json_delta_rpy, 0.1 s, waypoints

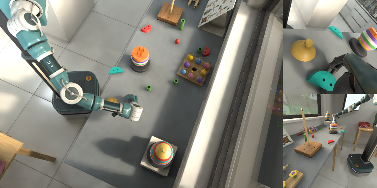R 476 -383 817, 0 2 -100, -12 99 2, 41, tips 15 18 124, 24 74 125, 7 74 125, -10 41 59, -22 41 53. Base. Camera 471 -813 2061, 7 37 -93, 100 -8 4

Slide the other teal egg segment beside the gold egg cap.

{"arm": {"position": {"x": -6.2, "y": 37.7, "z": -0.1}, "rotation": {"roll": -0.2, "pitch": 0.4, "yaw": 16.2}, "grip": 0.29, "thumb": {"thumb_x": 0.2, "thumb_y": 5.5, "thumb_z": -0.7}, "index": {"index_x": -0.2, "index_y": -2.2, "index_z": -0.6}, "middle": {"middle_x": -0.1, "middle_y": -3.0, "middle_z": -0.7}, "ring": {"ring_x": 0.0, "ring_y": 0.1, "ring_z": -0.1}, "little": {"little_x": 0.2, "little_y": 0.0, "little_z": -0.1}}, "base": {"forward": -0.4, "left": 0.2, "turn_left": 0.0}}
